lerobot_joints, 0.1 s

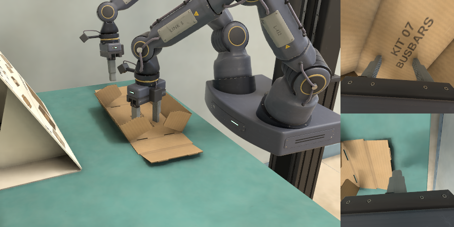R joints 5 30 -8 93 -5 56 -11, 483 -274 925, -1 21 -98, 3 -98 -21, 0. L joints -16 45 8 93 -31 54 -21, 474 45 895, 0 0 -100, -90 -43 0, 69. Torso joints 505. Base. Camera 823 981 1380, -37 -83 -42, -92 40 4
{"right_j1.pos": 5.1, "right_j2.pos": 30.3, "right_j3.pos": -8.0, "right_j4.pos": 92.9, "right_j5.pos": -4.6, "right_j6.pos": 55.8, "right_j7.pos": -11.0, "right_grip.pos": 0, "left_j1.pos": -16.4, "left_j2.pos": 45.4, "left_j3.pos": 8.3, "left_j4.pos": 93.5, "left_j5.pos": -30.7, "left_j6.pos": 53.9, "left_j7.pos": -20.6, "left_grip.pos": 63, "t1.pos": 505.2, "forward.pos": 0.0, "left.pos": 0.0, "turn_left.pos": 0.0}

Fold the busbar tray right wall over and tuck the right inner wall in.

{"right_j1.pos": 5.1, "right_j2.pos": 30.4, "right_j3.pos": -8.0, "right_j4.pos": 92.6, "right_j5.pos": -4.6, "right_j6.pos": 56.0, "right_j7.pos": -11.0, "right_grip.pos": 0, "left_j1.pos": -16.2, "left_j2.pos": 46.1, "left_j3.pos": 8.1, "left_j4.pos": 93.5, "left_j5.pos": -30.8, "left_j6.pos": 53.3, "left_j7.pos": -20.5, "left_grip.pos": 63, "t1.pos": 504.4, "forward.pos": 0.0, "left.pos": 0.0, "turn_left.pos": 0.0}
